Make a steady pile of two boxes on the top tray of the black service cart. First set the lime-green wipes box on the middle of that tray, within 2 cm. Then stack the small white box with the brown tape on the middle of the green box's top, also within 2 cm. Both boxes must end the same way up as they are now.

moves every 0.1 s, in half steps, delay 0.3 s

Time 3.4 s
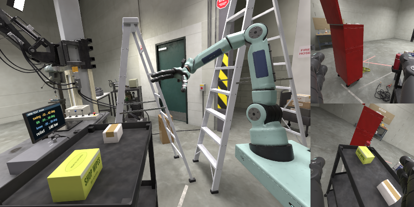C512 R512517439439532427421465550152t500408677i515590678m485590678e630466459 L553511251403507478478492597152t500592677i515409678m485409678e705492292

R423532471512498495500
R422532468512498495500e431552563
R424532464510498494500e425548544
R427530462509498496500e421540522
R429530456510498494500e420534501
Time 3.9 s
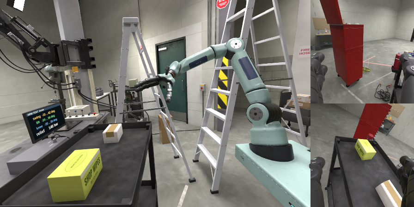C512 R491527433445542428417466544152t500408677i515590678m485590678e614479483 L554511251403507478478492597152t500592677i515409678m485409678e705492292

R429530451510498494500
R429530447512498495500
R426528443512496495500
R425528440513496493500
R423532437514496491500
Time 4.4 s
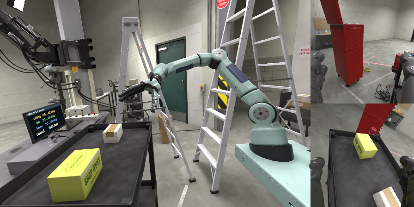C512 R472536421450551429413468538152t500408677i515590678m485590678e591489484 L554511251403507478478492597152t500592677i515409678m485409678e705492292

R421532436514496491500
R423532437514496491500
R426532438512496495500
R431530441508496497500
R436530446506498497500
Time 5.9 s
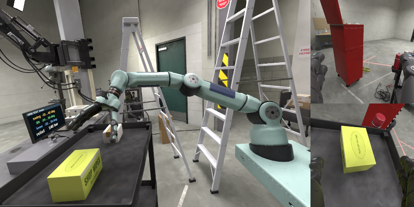C512 R433553389464568437407473524152t500408677i515590678m485590678e545520443 L554511251403507478478492597152t500592677i515409678m485409678e705492292

R490560443t500505500i500495500m500495500
R485568433
R487574430t500501500i500499500m500499500
R491570432500500500500t500508503i500495502m500495502
R495560445t500500501i500499500m500499500
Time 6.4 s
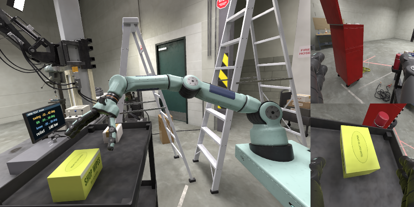C512 R431563380464569437407474524152t500412677i515587679m485587679e542525438 L554511251403507478478492597152t500592677i515409678m485409678e705492292

R498544461t500506501i500495501m500495501
R502524479t500509502i500492502m500490503
Rt500512502i500491502m500488503
Rt500495497i500504498m500501499
Rt500492496i500506497m500505498
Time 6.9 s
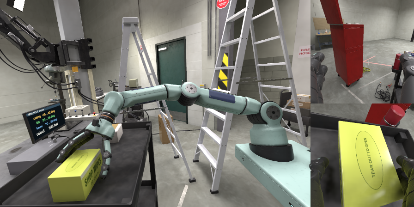C512 R429578366465569437407473523144t500417679i515582679m485585678e540530432 L553511251403507478478492597152t500592677i515409678m485409678e705492292

Rt500495497i500503497
Rt500504499i500495499
Rt500509500i500491500
Rt500511500i500490500
Rt500509500i500489500
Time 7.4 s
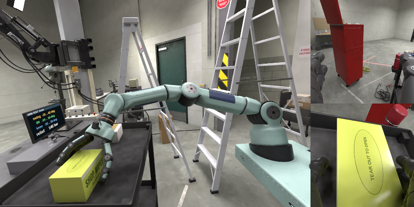C512 R429578366464569437407473524143t500418677i515581678m485586678e540530433 L553511251403507478478492597152t500592677i515409678m485409678e705492292

Ri500489500
Rt500503500i500489500
Rt500503500i500489500
Rt500504500i500488500
Rt500505500i500501500
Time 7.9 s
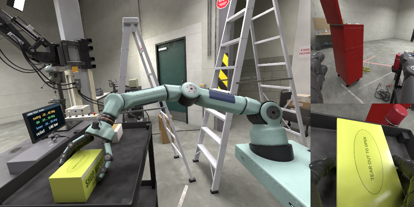C512 R429578366464569437407474524121t500431677i515564678m485586678e540530433 L553511251403507478478492597152t500592677i515409678m485409678e705492292

Rt500497500i500497500m500496501
Rt500505501i500491500m500489503
Rt500514502i500483500m500483505
Rt500518501i500482500m500483504
Rt500520500i500481499m500487502
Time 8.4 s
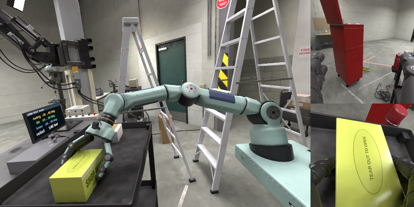C512 R429578366464569437407474524116t500432677i515559678m485582679e540530433 L553511251403507478478492597152t500592677i515409678m485409678e705492292

R501498498t500520500i500481499m500491501
R501484498t500521499m500494500
R503466499i500481498m500496500
R504452502t500522499i500478498m500495500
R505448503t500519499i500477498m500490500
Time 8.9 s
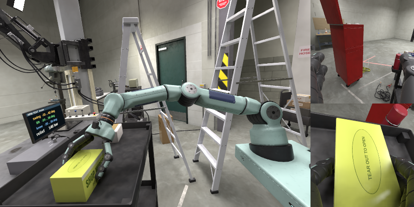C512 R430576365465569437406474524103t500437677i515556678m485568681e540530432 L553511251403507478478492597152t500592677i515409678m485409678e705492292

R504464502
R502484501t500519499i500475498m500492500
Rt500521498i500473497m500495499
R500498500
hold
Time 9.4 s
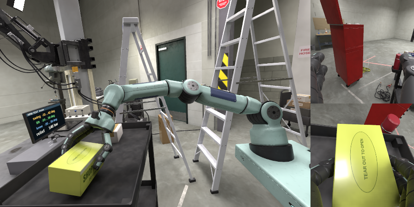C512 R430568366465569437406474524095t500440677i515556678m485559681e541526431 L553511250403507478478492597152t500592677i515409678m485409678e705492292

R501496512500502500500
R500496534499504497500
R501496559499508493500
R501494580498512490500
R500494590498514490500
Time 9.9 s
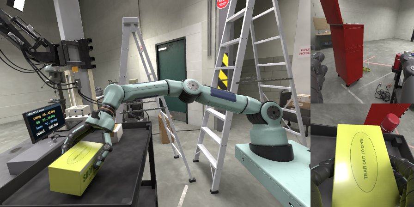C512 R430568369464569437407474525094t500440677i515556678m485558680e542525433 L553511250403507478478492597152t500592677i515409678m485409678e705492292

R500494595498514490500
R501496598498514490500
R500496599497514489500
R500504590498514487500
R500512581498512490500
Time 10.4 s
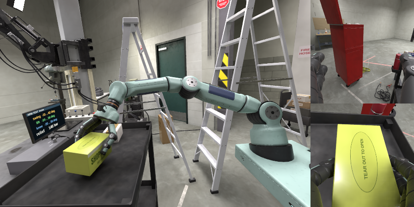C512 R430567395463572441409484538094t500440677i515556678m485558680e544522445 L553511251403507478478492597152t500592677i515409678m485409678e705492292

R501524559501508494500
R501528532
R501528512500500500500
R502520501
R500512500e501506512
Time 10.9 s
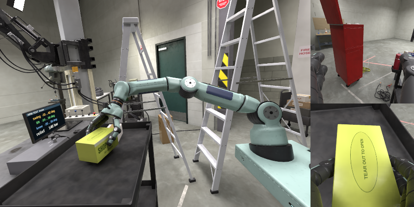C512 R430572411463574443411490545094t500440677i515556678m485558680e545524452 L553511251403507478478492597152t500592677i515409678m485409678e705492292

hold
hold
hold
hold
Rt500511500i500486499m500498500
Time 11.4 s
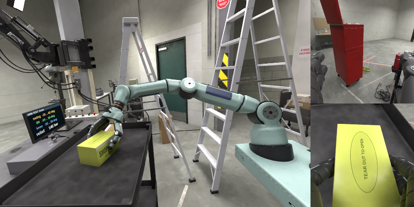C512 R430576411463573443411490545094t500440677i515556678m485558680e545525454 L553511251403507478478492597152t500592677i515409678m485409678e705492292

R502500501t500499500i500499500m500499500
Ri500501500m500501500
R500498500m500501500
Rt500501500i500501500m500502500
Rt500501500m500502500
Rt500496500i500505500m500505500
Rt500495500i500508500m500506499
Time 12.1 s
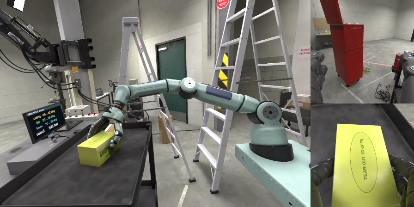C512 R430575411463573443411490545100t500437677i515559678m485560680e545525454 L553511251403507478478492597152t500592677i515409678m485409678e705492292

Rt500495500m500506499
Rt500498500i500503500
R503488504t500499500i500502500m500504499
R507468513t500496500i500505500m500506499
R514444530t500492500i500508500m500509499
R518432548t500489500i500511500m500511500
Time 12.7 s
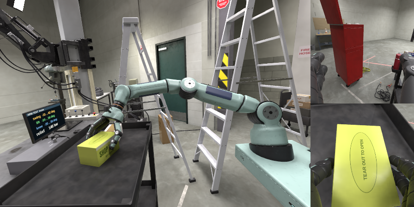C512 R430575411463573443411490545111t500432677i515565678m485567679e545525454 L553511251403507478478492597152t500592677i515409678m485409678e705492292

R519440553501506498500i500510500m500511500
R515462544500518496500t500493500i500507500m500506500
R514482534498528495500t500501500i500499500m500498500
R513492532499534493500t500499500i500500499m500499500
R513494532501536494500t500496500i500504500m500503500
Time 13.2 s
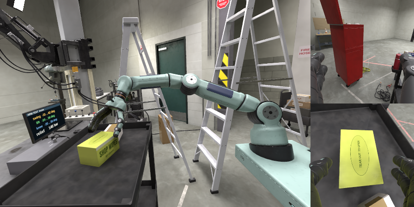C512 R434561422460574446414491550137t500420677i515579678m485581678e551516459 L553511251403507478478492597152t500592677i515409678m485409678e705492292

R512498533501536494500t500493500i500507500m500507500
R513500536500534496500i500506500m500504500
R513502539501534494500
R513502541499536493500
R511502540499536493500
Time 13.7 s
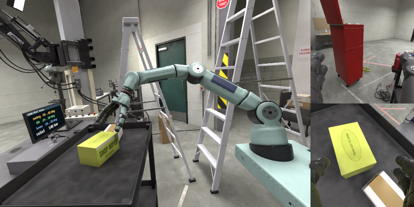C512 R437560430450576458432495573146t500415677i515583678m485585678e561502463 L554511250403507478478492597152t500592677i515409678m485409678e705492292

R513504541501534494500
R513502541501534494500
R513502541501536494500
R512504538501536494500
R512504538501536494500
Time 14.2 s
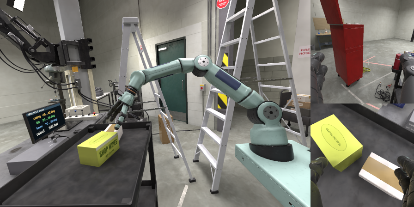C512 R440561441443579475458499591148t500414677i515585678m485585678e568494460 L553511251403507478478492597152t500592677i515409678m485409678e705492292

R511502540501534494500
R511502535501530494500
R508502527501526494500
R504502518502518496500
hold
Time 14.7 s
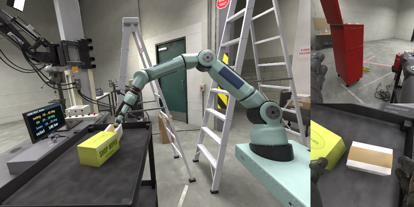C512 R444562453443582495492501600148t500414677i515585678m485585678e571489454 L554511251403507478478492597152t500592677i515409678m485409678e705492292

R501500503
hold
hold
R488520498
R474542498
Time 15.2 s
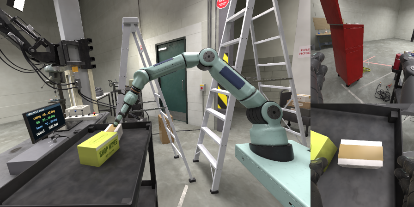C512 R444562455444583500499500600148t500414677i515585678m485585678e571488452 L553511251403507478478492597152t500592677i515409678m485409678e705492292

R462562498
R457564500t500502500i500498500m500499500
R464558499t500503500
R473544499t500506501i500496501m500497501
R485524499t500499500i500499500m500501500
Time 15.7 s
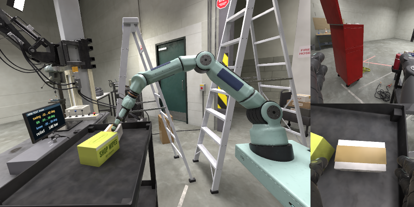C512 R438571455444583500499500600148t500414677i515585678m485585678e563496451 L553511251403507478478492597152t500592677i515409678m485409678e705492292

Rt500499500m500499500
Rm500500499
Rt500501500i500499500
Rt500504500i500496500m500497500
Rt500507500i500492500m500494500
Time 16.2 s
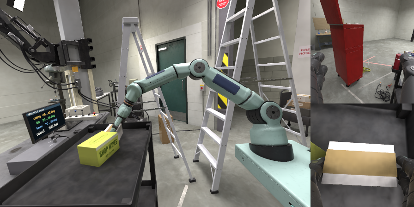C512 R433579455444583500499500600143t500416677i515582678m485583679e559500451 L554511251403507478478492597152t500592677i515409678m485409678e705492292

Rt500510500i500490500m500491500
Rt500505500i500489500m500489500
Rt500495500i500496500m500489500
Rt500503502i500495501m500498501
Rt500515503i500491502m500495502
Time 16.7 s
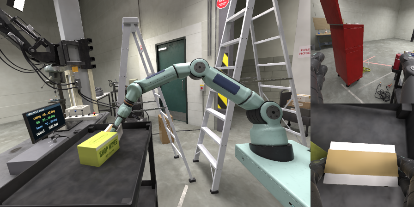C512 R433579455444583500499500600127t500424677i515573678m485574678e559500451 L553511251403507478478492597152t500592677i515409678m485409678e705492292

R500496500t500526503i500487502m500490502
R500482500t500522502i500484502m500487502
R501462498t500521501i500479501m500482501
R500440496i500478501m500481501
R500424496t500519501e509490500
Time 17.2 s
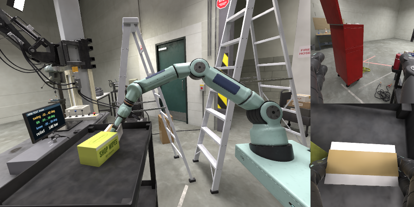C512 R433578455444583500499500600123t500427678i515573678m485573679e559500451 L553511251403507478478492597152t500592677i515409678m485409678e705492292

R499416497i500480501m500483501
R501418498
R502430496
R500446496
R499470497
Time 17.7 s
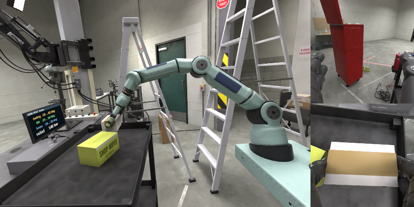C512 R433559454444583500499500600122t500426677i515571678m485571678e561497450 L553511251403507478478492597152t500592677i515409678m485409678e705492292

R500490500
hold
hold
hold
R499496477500504500500
R497494451500510500500
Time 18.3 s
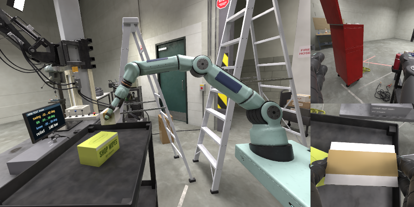C512 R433552454444583500499500600122t500426677i515571678m485571678e561497449 L553511251403507478478492597152t500592677i515409678m485409678e705492292

R495492423500516500500
R496492410500520500500
R495490402500520500500
R496492401500522500500
R494492400502524501500
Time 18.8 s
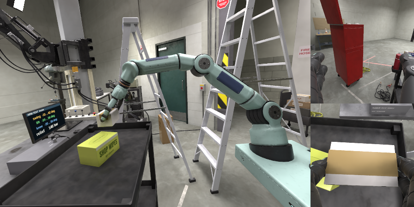C512 R432551437445583506512501599122t500426677i515571678m485571678e560496438 L553511250403507478478492597152t500592677i515409678m485409678e705492292

R494494400502524501500
R494504409500520500500
R496516426500514500500
R497526453501508498500
R499530477
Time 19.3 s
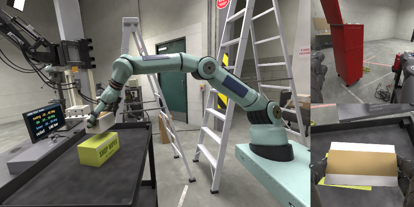C512 R431550414447583516530501595122t500426677i515571678m485571678e555502417 L553511250403507478478492597152t500592677i515409678m485409678e705492292

R499526493
R500518500
R502508501
hold
hold
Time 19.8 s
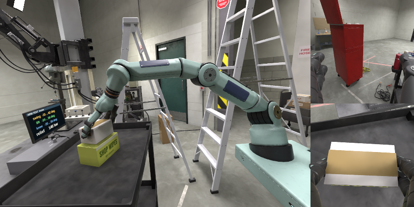C512 R430557407448583519533500594122t500426677i515571678m485571678e553506412 L553511251403507478478492597152t500592677i515409678m485409678e705492292

hold
R500500500t500510501i500490501m500492501
Rt500501500i500500501m500500501
Rt500499500i500501500m500501500
hold
Rt500500501i500499500m500499500
Rt500500501i500500501m500500501
Rt500496500i500504500m500504500
